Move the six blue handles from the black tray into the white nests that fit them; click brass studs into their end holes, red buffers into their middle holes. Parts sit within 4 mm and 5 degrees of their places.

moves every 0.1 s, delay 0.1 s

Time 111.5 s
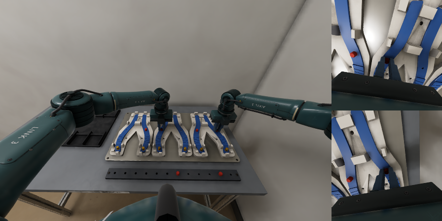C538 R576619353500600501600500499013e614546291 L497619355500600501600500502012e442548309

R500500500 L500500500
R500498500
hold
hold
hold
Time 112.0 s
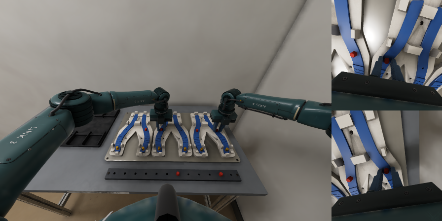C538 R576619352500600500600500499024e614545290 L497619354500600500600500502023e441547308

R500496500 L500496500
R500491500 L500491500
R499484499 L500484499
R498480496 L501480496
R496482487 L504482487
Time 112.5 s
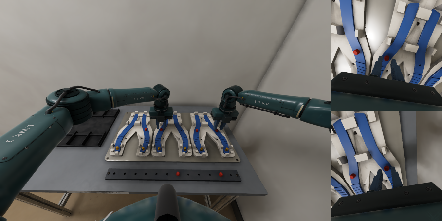C538 R575614351500600500600500499024e614543289 L497614354500600500600500501023e441545308

R494489477 L506489477
R492495467e514493485 L509495467
R489498460 L512499459
R488500456 L513500455
R488501455 L514500454e501492500
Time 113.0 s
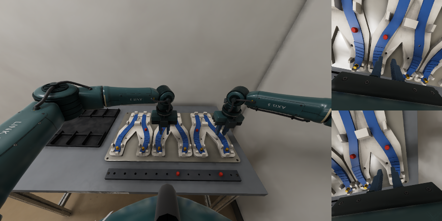C538 R571609335500600500600500499024e621540282 L503609338500600500600500501023e436541308

R487501455 L514501454500500501500e502493500
R487501455 L514501454
R488501455 L514500454
R488500455 L514500455
R488500458e505498491 L513500458
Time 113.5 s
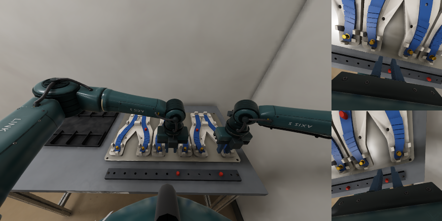C538 R565609311500600500600500499024e628540273 L511609313499600500600501502023e438538308

R489501463 L511500462
R492501473 L508500472
R496501483 L505501483
R498500493 L503501493
R499500498 L501500498
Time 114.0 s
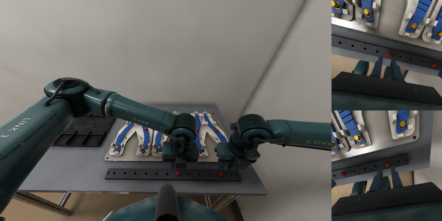C538 R561609296500600500600500499024e630540270 L516609297499600500600501502023e444538309

hold
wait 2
R500503500 L501504500500500499500
R501508500 L503508500
R501515501 L504514500
R502520501 L504519500
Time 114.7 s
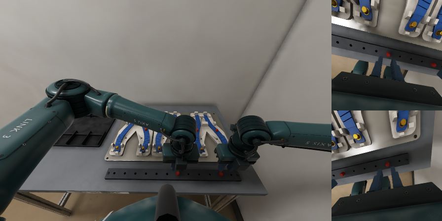C538 R561611296500600500600500499024e630541270 L516610297500600500600500502023e445539309

R501522500 L503522500
R500521500500500500495 L502522500501500500495
R500516500 L500517500
R500510500 L500510500
R500505500
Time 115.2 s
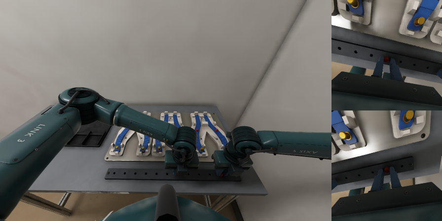C538 R561621296500600500600500499019e629545271 L518621297500600500600500502018e448545309

hold
hold
R500500500500500500489 L500500500500500500489
hold
hold
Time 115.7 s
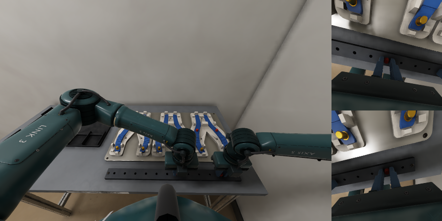C538 R561622296500600500600500499014e629546271 L518622297500600500600500502014e448546309

hold
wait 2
R500494500 L500495500
R500487500 L500488500
R499477501 L499478501
R498472503 L496472503
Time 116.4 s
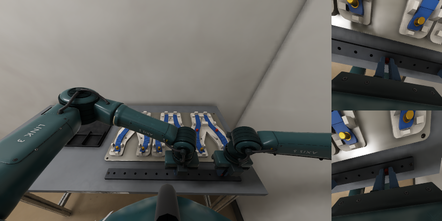C538 R561620296500600500600500499012e629545271 L518619297500600500600500502012e447545309

R494475509e496487506 L488475510e495491500
R490483516e490489515 L479483517e474488498
R485492525 L469493526e466490496
R481498531 L462498532
R479499534 L459499534499500500500
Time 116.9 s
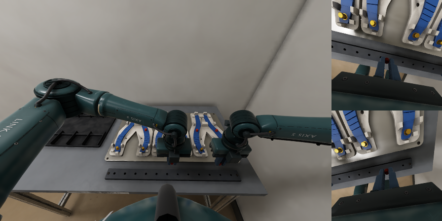C538 R556609305500600499600500499012e623540279 L507609306500600500600500502012e432538307

R479500534 L459500534
R479500534 L459500534
R479500533 L459500534
R479500534e474498522 L459500535
R479500534 L459500534
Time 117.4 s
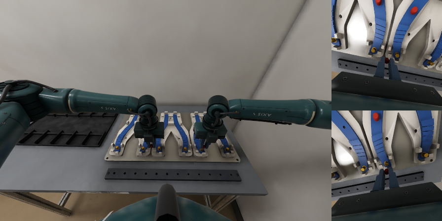C538 R545609321500600499600500499012e613540290 L486609323500600500600500501012e417538302

R480500534 L459500534
R480501533 L459501534
R480500534 L460500535500500500500
R480500533 L460499534
R481499531 L462499532
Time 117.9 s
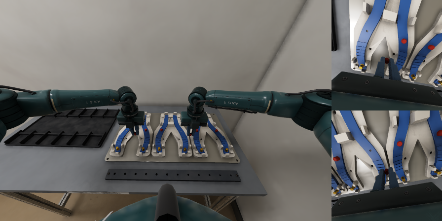C538 R534611339500600499600500499012e597542301 L463610341500600500600500501012e406540296

R483500528 L466500529
R487500520 L476500521
R492500512 L485500513
R497500506 L493500505
hold
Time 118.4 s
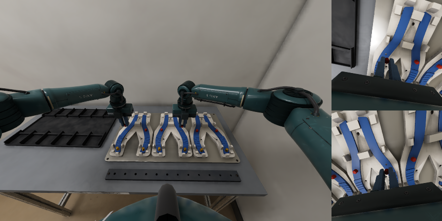C538 R526610352500600499600500499012e584543306 L448610354500600500600500501012e404541295

L500500500
hold
hold
R501502500 L501503500
R501506500 L501507499
R501512500 L501512499
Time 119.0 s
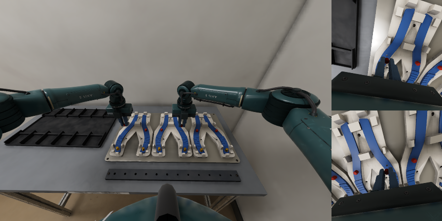C538 R526611352500600500600500499012e584544306 L447611354500600500600500501012e404541295

R500516499 L501515499
R500515499 L501514499
R500511500 L500511499
R500508501 L500508500
R500507500 L500506501
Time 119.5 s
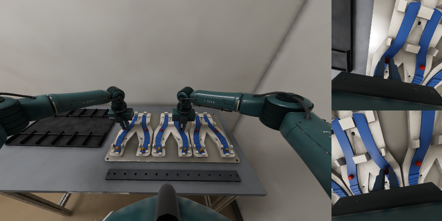C538 R526618352500600500600500499013e583547306 L447618354500600500600500502012e405544295

R500505500 L500504501
L500503500
R500501500
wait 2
R500502500 L500502500
R500503500 L500504500
R500506500 L500507500
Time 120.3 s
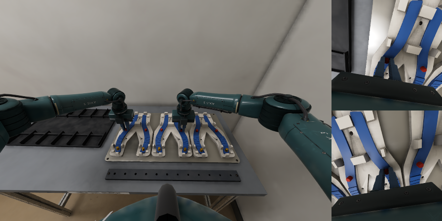C538 R526620352500600500600500499013e583548306 L447619354500600501600500502012e405545296

R500509500 L500509500
R500511500 L500511500
R500512500 L500512500
hold
hold
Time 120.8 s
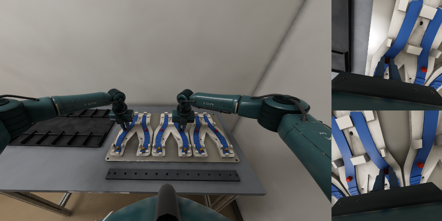C538 R526620353500600500600500499013e582549307 L447620355500600501600500502012e405546297

R500506500499499500500 L501505500
R500501500499499500510 L501501500498500500510
R500500500 L501500500
R500499500 L500499500
hold
hold
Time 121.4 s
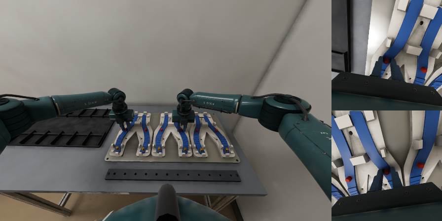C538 R526620352500600500600500500023e583548306 L447619354500600500600500502022e405545296

hold
R500495500 L500495500
R500488500 L500488500
R500478499 L500478499
R500470496500500500540 L500470496500500500540
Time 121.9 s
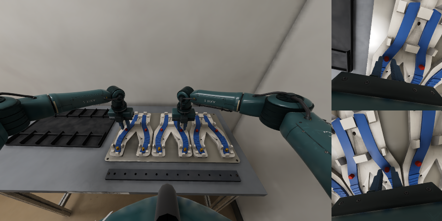C538 R526616352500600500600500500023e583547306 L447616354500600500600500502022e405544296

R500463489500500500540 L500463489500500500540e490479492
R500460481500500500540e512476496 L499460481500500500540
R500461472500500500533 L498461472500500500534
R499465466 L498465466
R499475465 L498475465
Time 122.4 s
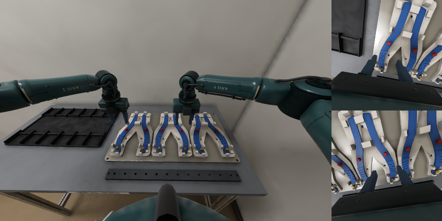C538 R526596342500600500600500500060e589536304 L447595344500600501600500501058e399534290

R499485469 L499485469
R500494477 L500494477
R500498486 L500499486
R500500493 L500501494
L500500498
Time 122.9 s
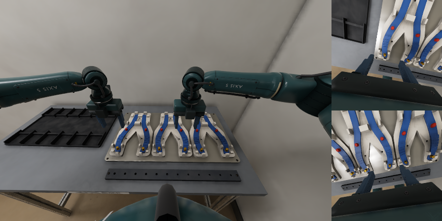C538 R526590330500600500600500500070e596531301 L447589331500600500600500501070e391531283

hold
hold
L505504499500500500460
L512509496500500500460
L523516493500500501460
L532521491500500500468
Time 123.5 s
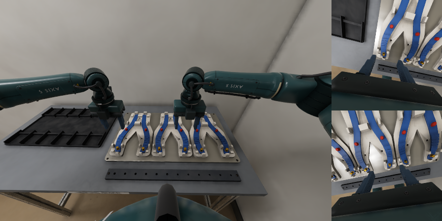C538 R526590330500600500600500500070e596532301 L451592330500600500600500502050e394532285

L538525488500500500500
L541527487e524508521
L541526487e527506521
L536523489
L526517492
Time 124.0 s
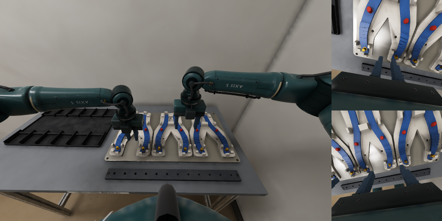C538 R526589330500600500600500500070e596531301 L470604325499600500600501502023e404535294

L516511495
L507505498
hold
hold
hold
hold
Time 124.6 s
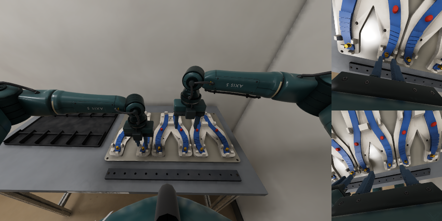C538 R526589330500600500600500500070e596531301 L478609322500600500600500502023e410537299

L500502500
L500505500
L499509500
L499513501
L499515501
L500514500500500500495
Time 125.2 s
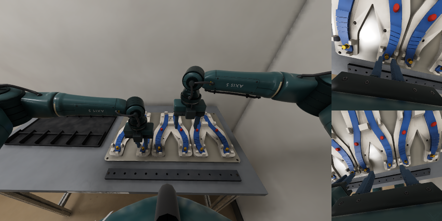C538 R526589330500600500600500500070e596531301 L478612323500600500600500502023e410539299

L500511500
L500507499
L500503500
hold
L500500500500501500490
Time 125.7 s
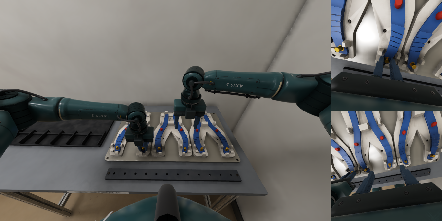C538 R526589330500600500600500500070e596531301 L477618322500600500600500502018e411542299

hold
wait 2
L500500500500500500496
L499500500
L498500500
hold
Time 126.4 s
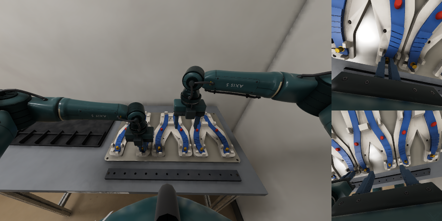C538 R526589330500600500600500500070e596531301 L477618322500600500600500501011e410542299

L499500500500500500512
hold
hold
hold
L500499501
L500494501
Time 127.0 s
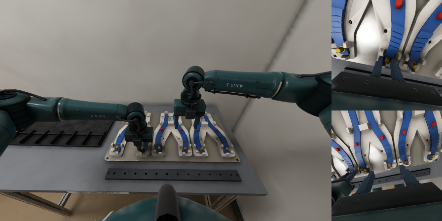C538 R526589330500600500600500500070e596531301 L477617323500600500600500501023e410542299

L500487500
L499475499
L500465499500499500540
L500457500500500500540
L500456500500500500540
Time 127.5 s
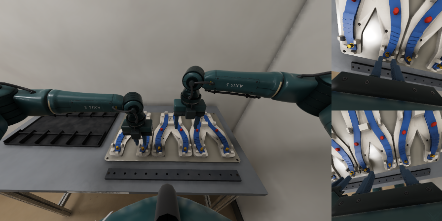C538 R526589330500600500600500500070e596531301 L477605322500600500600500502028e409537298

L500461500500500500538e498479496
L500471500e499483497
L500483500
L500493500
L500498501
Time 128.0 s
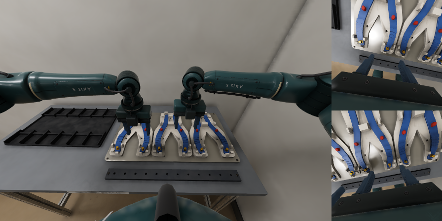C538 R526590330500600500600500500070e596531301 L477589322500600500600500501070e408528296

hold
L500500500
hold
hold
hold
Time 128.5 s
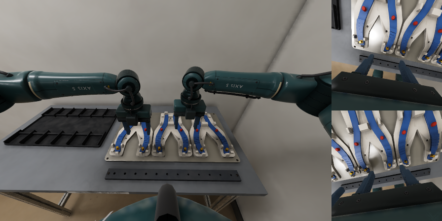C538 R526590330500600500600500500070e596531301 L477589323500600500600500501070e408528296

hold
hold
hold
hold
hold
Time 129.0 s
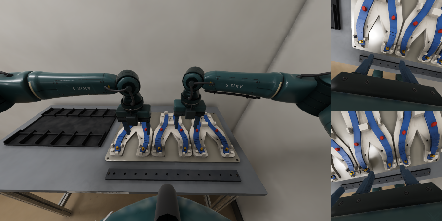C538 R526590330500600500600500500070e596531301 L477589323500600500600500501070e408528296

done
